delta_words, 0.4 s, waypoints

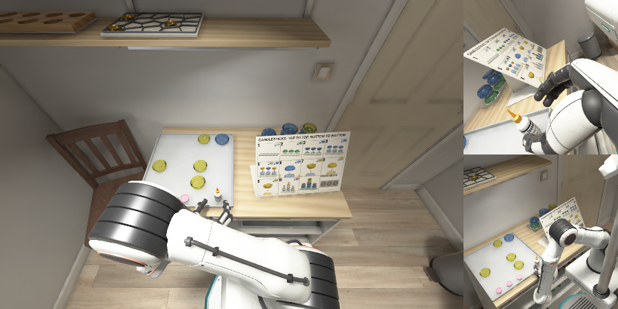R -71 742 338, 16 36 92, 98 0 -17, 66, tips 22 23 177, 34 110 178, 9 110 178, -14 57 94, -30 55 85. Base. Head 0 50. Camera 828, 0 77 64, 100 0 0

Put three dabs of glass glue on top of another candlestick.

R right 9 down 36 away 56 close 1i500500500m500500500r499500499l500500500 B500500500
